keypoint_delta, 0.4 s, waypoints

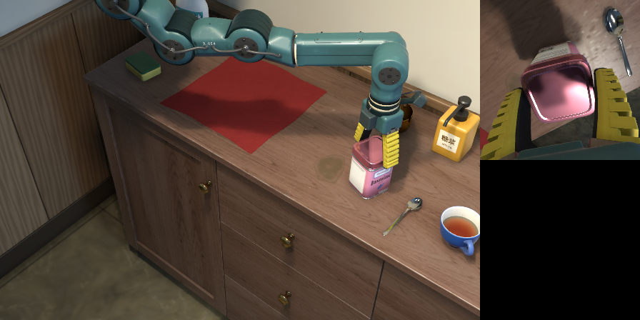R 277 974 1018, 0 100 0, 49 0 -87, 76. Base. Camera 1082, -2 70 72, 100 2 0

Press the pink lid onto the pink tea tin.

R499516500505499491496499509 B500500500
